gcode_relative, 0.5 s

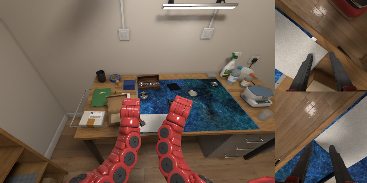R 576 -267 791, 4 -5 -100, 74 67 0, 40. L 575 8 790, 0 0 -100, -71 71 0, 40. Camera 167 -4 1506, 73 -3 -69, -4 -100 0

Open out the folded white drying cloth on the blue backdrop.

T1 G91 G1 X-0.2 Y1.2 Z-20.2 A1.1 B1.2 C0.1 S39.6
T2 G91 G1 X1.7 Y-0.1 Z-19.6
